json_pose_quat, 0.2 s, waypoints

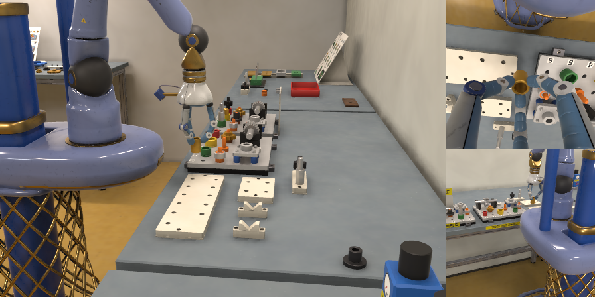R 334 0 98, 0 -1 -100, 39 92 -1, 22, tips 0 -19 146, 16 9 146, -17 9 146. Base. Camera 578 -1182 446, -14 94 -30, 99 14 -1
{"arm": {"position": [0.334, 0.000, 0.098], "rotation": [0.001, 0.201, 0.980, -0.006], "gripper": 0.022, "thumb": [0.000, -0.019, 0.146], "index": [0.016, 0.009, 0.146], "middle": [-0.017, 0.009, 0.146]}, "base": [0.000, 0.000, 0.000]}

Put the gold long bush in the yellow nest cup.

{"arm": {"position": [0.336, 0.087, 0.099], "rotation": [0.003, 0.172, 0.985, 0.001], "gripper": 0.007, "thumb": [0.000, -0.003, 0.138], "index": [-0.003, -0.002, 0.134], "middle": [0.002, -0.002, 0.135]}}
